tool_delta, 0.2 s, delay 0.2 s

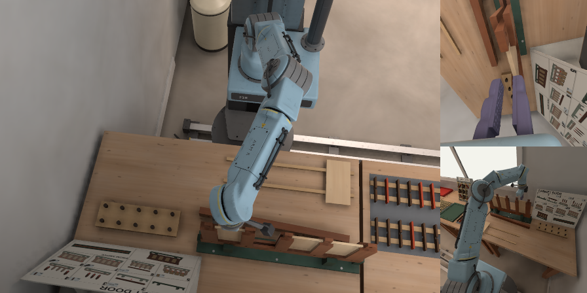R 6 1005 231, 0 100 -2, -13 -2 -99, 13. Base. Camera 1287, -2 91 41, 100 2 0

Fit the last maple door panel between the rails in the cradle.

R543454483481494503500 B500500500
